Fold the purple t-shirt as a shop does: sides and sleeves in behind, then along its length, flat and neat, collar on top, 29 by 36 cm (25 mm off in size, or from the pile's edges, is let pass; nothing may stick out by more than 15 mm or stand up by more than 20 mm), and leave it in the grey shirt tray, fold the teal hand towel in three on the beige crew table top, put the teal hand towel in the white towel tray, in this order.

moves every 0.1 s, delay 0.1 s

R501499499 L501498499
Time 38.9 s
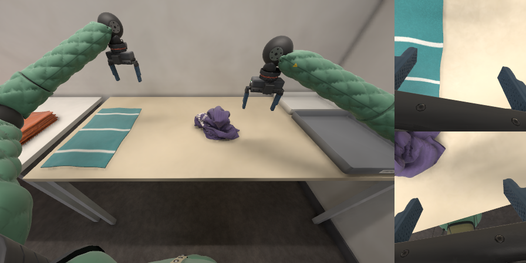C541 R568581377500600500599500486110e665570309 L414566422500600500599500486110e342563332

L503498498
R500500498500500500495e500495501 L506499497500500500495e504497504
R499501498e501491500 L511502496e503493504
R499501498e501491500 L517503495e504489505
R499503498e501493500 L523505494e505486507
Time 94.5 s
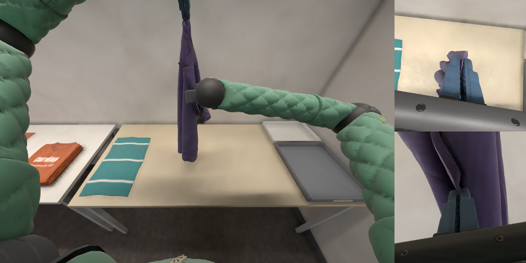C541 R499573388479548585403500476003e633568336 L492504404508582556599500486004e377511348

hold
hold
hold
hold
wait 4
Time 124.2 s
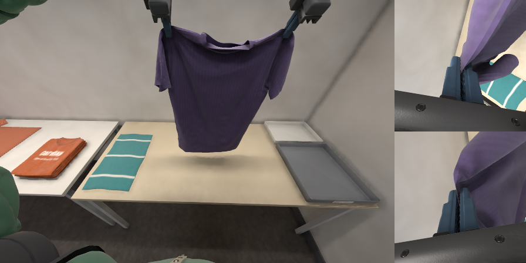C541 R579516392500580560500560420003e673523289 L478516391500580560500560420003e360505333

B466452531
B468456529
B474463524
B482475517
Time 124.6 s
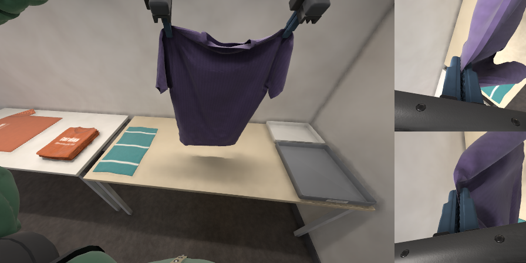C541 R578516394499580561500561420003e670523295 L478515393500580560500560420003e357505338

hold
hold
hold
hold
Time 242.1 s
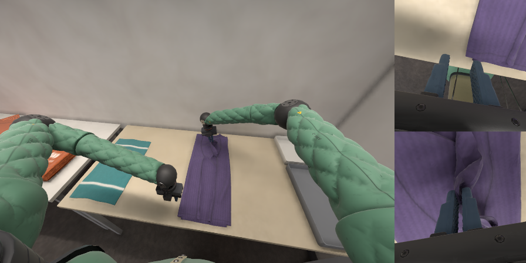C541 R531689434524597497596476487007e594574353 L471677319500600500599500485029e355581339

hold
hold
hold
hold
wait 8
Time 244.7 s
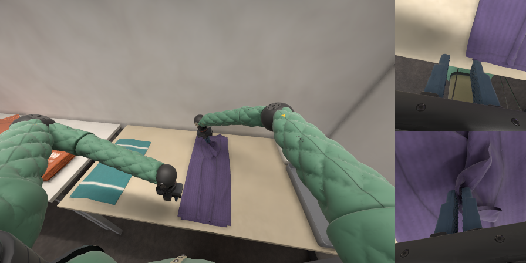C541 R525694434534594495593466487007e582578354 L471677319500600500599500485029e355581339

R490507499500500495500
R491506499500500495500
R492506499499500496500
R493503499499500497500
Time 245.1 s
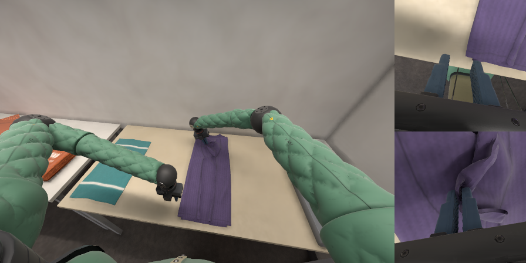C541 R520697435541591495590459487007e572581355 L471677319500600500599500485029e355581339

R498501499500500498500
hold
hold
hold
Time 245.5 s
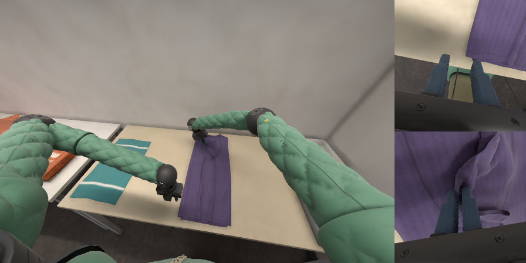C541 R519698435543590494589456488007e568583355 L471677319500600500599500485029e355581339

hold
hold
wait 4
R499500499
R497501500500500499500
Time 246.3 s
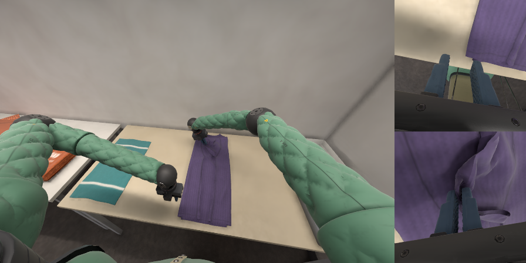C541 R519698435543590494589456488007e568583355 L471677319500600500599500485029e355581339

R494503500500500498500
R493503501500500498495
R493504501500500498500
R493503501500500498500
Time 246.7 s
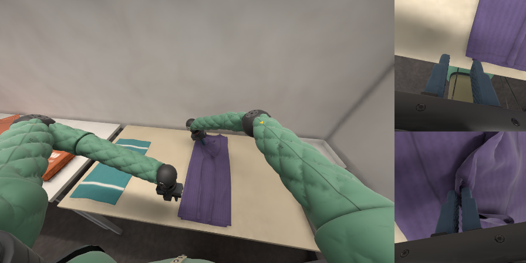C541 R517700436545589494588455488005e563586354 L471677319500600500599500485029e355581339

R495503500500500498500
R495502500
hold
R500499499
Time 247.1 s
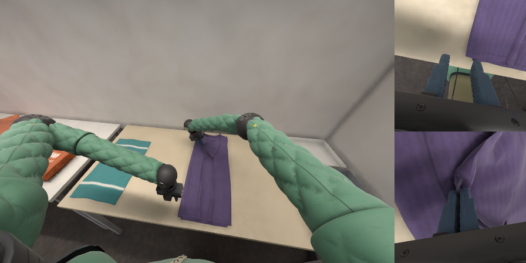C541 R514702436547588493587452488003e558589353 L471677319500600500599500485029e355581339

hold
hold
R500497499500500500515
R499496499500500500525
R499495499
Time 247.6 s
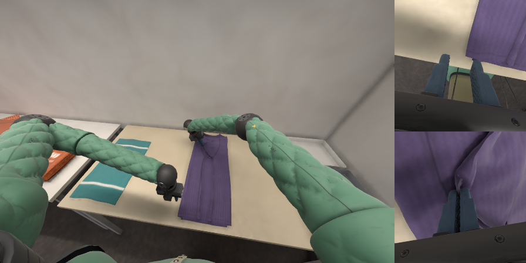C541 R514702437547588493587452488003e557589353 L471677319500600500599500485029e355581339

R498494499
R498493498
R497491498501500501500
R497489498501500503500
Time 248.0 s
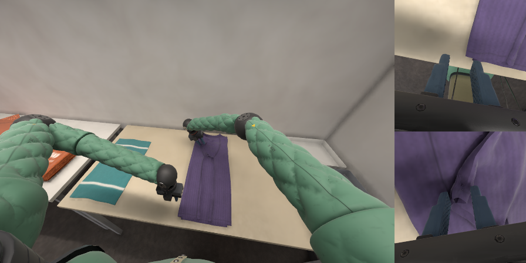C541 R513701437547588493587452488028e557588354 L471677319500600500599500485029e355581339

R496488498501500505500
R496487498500500506500
R496486498501500507505
R497486498501500507500
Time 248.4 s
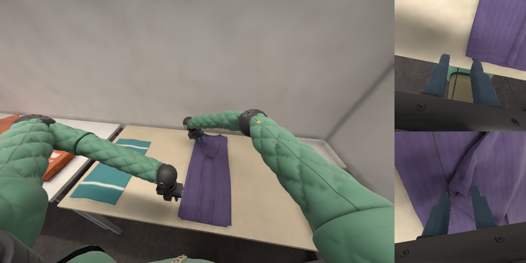C541 R511697437542591494590458487028e561584355 L471677319500600500599500485029e355581339

R499487497501500507500
R502488496501500507495
R508488495501500508491
R517488493501500509500
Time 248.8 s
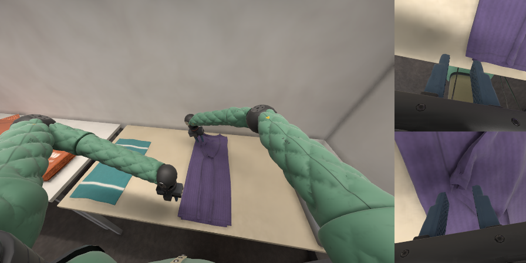C541 R510692436533594496593467487033e569580355 L471677319500600500599500485029e355581339

R525489490501500510500
R532488489501500511500
R535488488501500511495
R536489488501500510500
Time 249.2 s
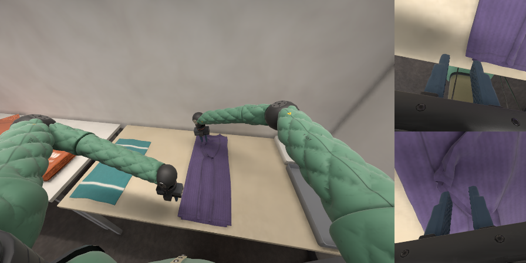C541 R519688433520598498597480487024e589575353 L471677319500600500599500485029e355581339

R535490487501500510500e545499487
R533491489501500509500e538500488
R528492490501500508495
R521494492500500506500
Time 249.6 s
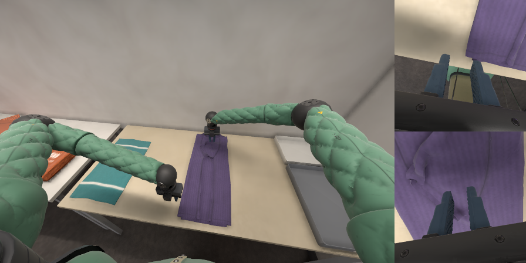C541 R532684428506600500599494487019e610571348 L471677319500600500599500485029e354581339

R515495494500500504500
R507497497
hold
hold
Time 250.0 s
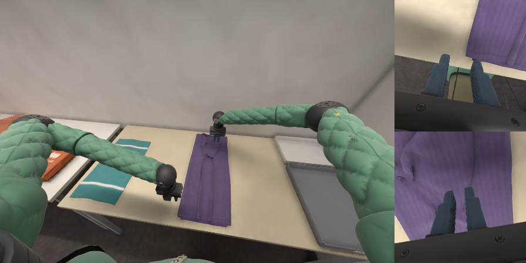C541 R538683426500600500599500487014e618571344 L470677320500600500599500485029e354581339

R501499492 L502500499
R501500484 L503501498500500500503
R502500478 L504502498
R501501475 L505502498
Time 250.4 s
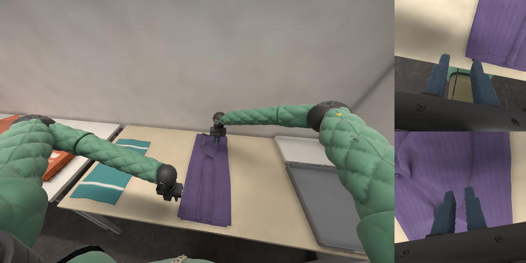C541 R539683424500600500599500487014e620571343 L471677320500600500599500485029e355581339

R500501472 L505502498501500500496
R500502469 L505503498501500500494
R501502466 L505504499e508499507
R501503464 L506504499e509500507
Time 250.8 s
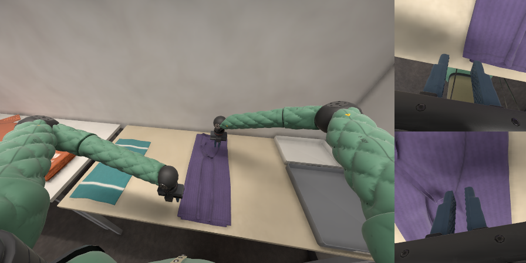C541 R538684413500600500599500487014e625569341 L472679319500600500599500486026e356583340

R501502463 L506504499
R500502461e507500496 L506505498
R500503459 L506505498
R500503457 L506505498500500500503
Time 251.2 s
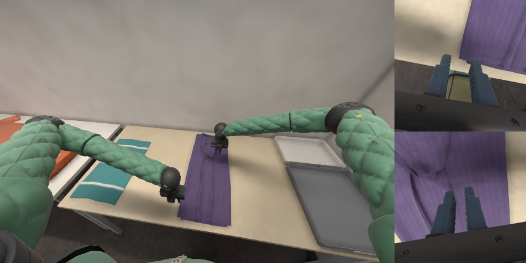C541 R538686398500600500599500487014e631568338 L474681319500600501599500485026e359584343

R500503456 L506505498
R501503456 L507505498500500500497
R501503455 L507506499
R500503454500500500504e509503494 L507506499
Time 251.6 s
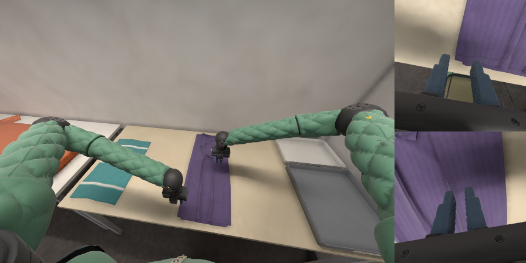C541 R538688381500600500599500487014e637568334 L477684319501600500599499486025e362587344

R500503453e507503495 L507505499
R500503454e508506494 L507505498
R500503455e507508494 L507505498
R501504454499500500497e506510494 L507506498500500500497
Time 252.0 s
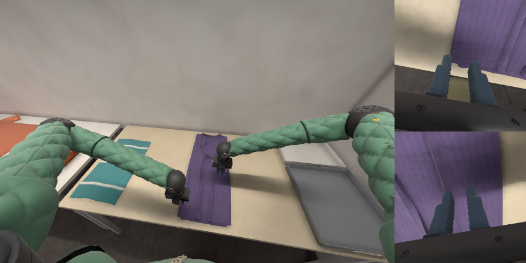C541 R537689362500600501599500487018e641569331 L479686319501600500599499485023e364589346

R500504455e507510494 L507506498500500500507
R500504457e505510495 L507505499
R500503458e505510495 L506505499
R500503459e506509495 L506505499
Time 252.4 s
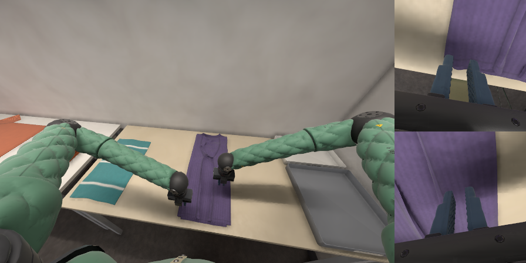C541 R537691344500600500599500487015e644572329 L482689319501600500599499485020e368592348

R500503461e503510496 L506504498
R500502463e503510496 L506503498500500500497
R500502466e503511496 L505504498500500500507
R500502467e504510496 L504504499
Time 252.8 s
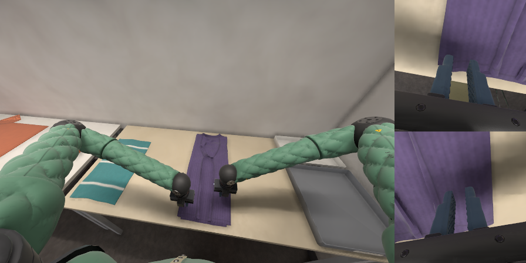C541 R537693329500600500599500487015e646576327 L484691319501600500599499486020e370594349

R500502470e502509497 L504504499
R500502474e500508498 L504503499
R500501477 L504502499
R500501481 L503501499
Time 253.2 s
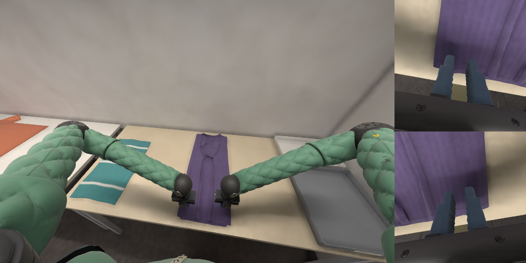C541 R537694317500600500599500487015e647580325 L486693319501600500599499486017e372595350

R500500488 L501500499500500500503
hold
L500499499500500500496
hold
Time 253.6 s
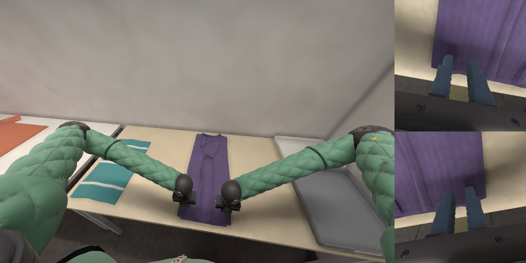C541 R537694312500600500599500487015e647582324 L486694319501600500599499486020e373596350

hold
hold
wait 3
R500500499
hold
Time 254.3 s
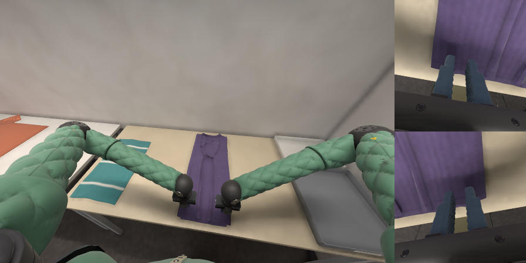C541 R537694312500600500599500487015e647582324 L487694319501600500599499486016e373596350

hold
hold
R499502499 L500502499
R499506499 L500505499
R499509499 L500509499
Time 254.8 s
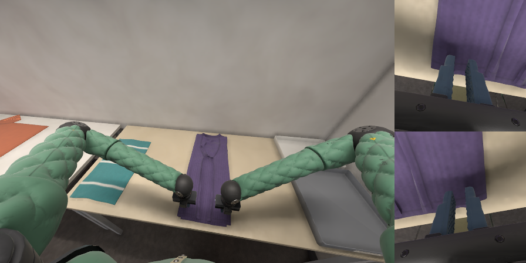C541 R537695312500600500599500487015e647583324 L486695319501600500599499486016e373596350

R499510499 L501511499
R499512499 L501513499
R498513499 L500513499e505503502
R498513499 L500513499e505503502
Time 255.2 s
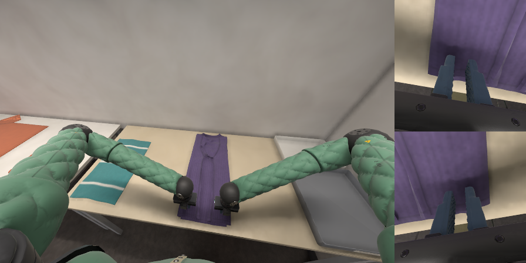C541 R536700312500600500599500487015e646586324 L487700319501600500599499486016e374599349

R498513499e501516495 L500513499
R499512499e505520490 L500513499
R500511499e506519489 L500511499
R499508500e501511495 L501508499
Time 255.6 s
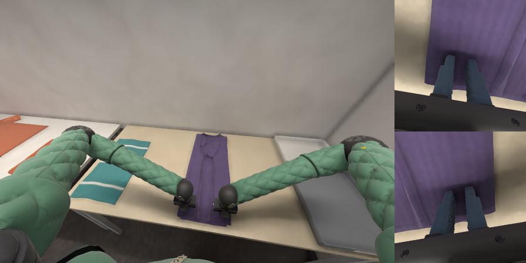C541 R535705312500600500599500487015e646592322 L487705319501600500599499486016e375601349

R499507499e499507498 L500507499
R499504499e499503500 L500504499
Re500500501
hold
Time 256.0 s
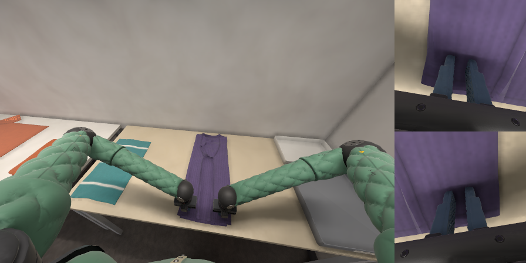C541 R535708312500600500599500487015e646596321 L487708319501600500599499486016e376603349

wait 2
R500501497 L500500497
R499500494 L499500494
R499500491 L499500491
R499501490 L498500490
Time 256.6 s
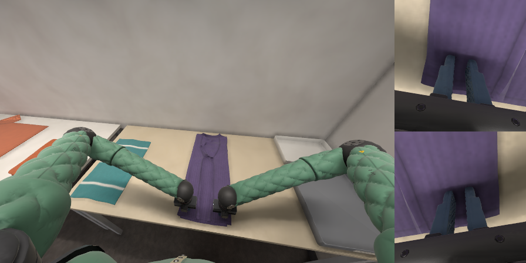C541 R535708312500600500599500487015e646596321 L487708319501600500599499486016e376603349

R499501489 L498500489
R499500489 L499500489
R499501490 L499500490
R499501492 L499500492
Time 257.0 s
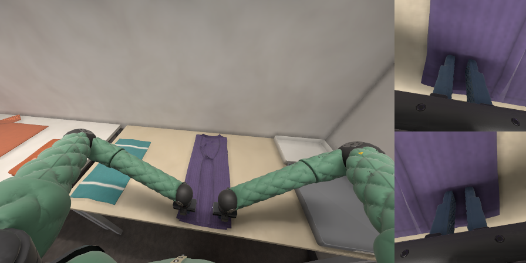C541 R535708308500600500599500487015e646598320 L486708315501600500599499486016e375605348

hold
R500501496
L500500498
hold
hold
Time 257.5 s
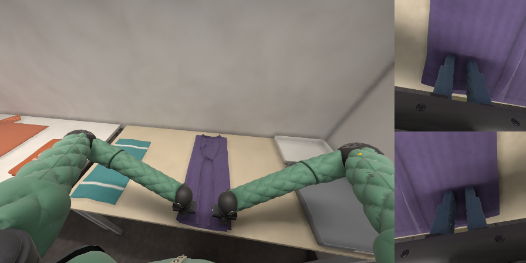C541 R534708307500600500599500487015e646599320 L486708313501600500599499486016e375605348

hold
R500501496 L499500496
R500501493500501500500 L499500493
R500500490 L499501491
R499500489 L499500490
R499501489 L498500489
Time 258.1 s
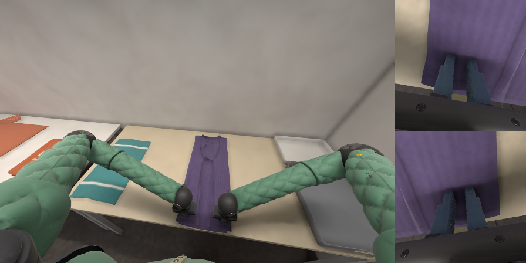C541 R534708305500600500599500486015e646600320 L486708312501600500599499485016e375606347

R499501489 L498501488e503501501
R499501487 L498500487e503501501
R499501486 L498500487
R499501486 L498501487
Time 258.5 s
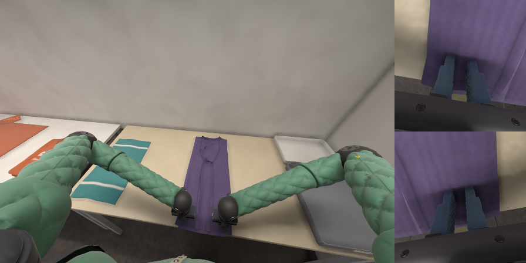C541 R534708301500600500599500486015e646602319 L485708308501600500599499485016e375607347

R499501487 L499500487
R499501488 L499500488
R499501490e498500502 L499501490
R499501491 L499500491
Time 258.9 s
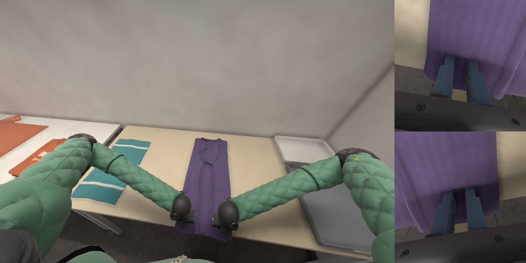C541 R533708296500600500599500486015e646604318 L484708303501600500599499486016e375609346

R499501492 L499500492
hold
hold
hold
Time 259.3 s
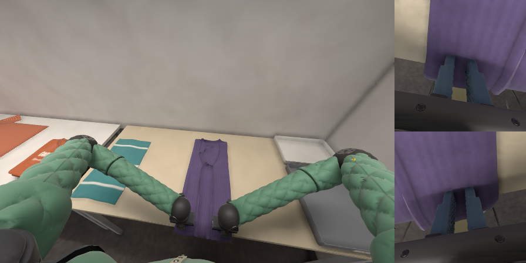C541 R533708294500600500599500486015e645605319 L484708301501600500599499485016e375611345

hold
hold
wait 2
R500496498500500500505 L499496498500500500504
R500491498500500500504 L499491498
